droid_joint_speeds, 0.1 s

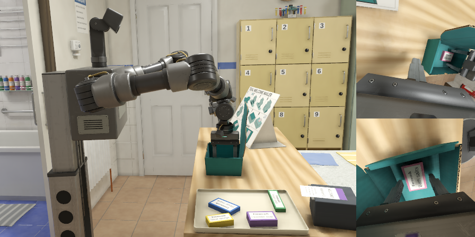R joints 103 15 -117 91 -66 12 88, 554 -140 41, 0 0 -100, -98 20 0, 67. L joints 107 27 -113 97 -48 13 -25, 588 108 117, 13 -40 -91, -19 -91 38, 0. Torso joints 754. Base. Camera 318 -1365 472, 4 98 -20, 100 -5 -3

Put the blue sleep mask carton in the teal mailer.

[0.29, 0.07, 0.16, 0.09, -0.23, 0.26, 0.00, 0.39, -0.01, -0.01, 0.00, -0.02, 0.00, 0.01, -0.01, 1.00, 0.000, 0.000, 0.000, 0.00]
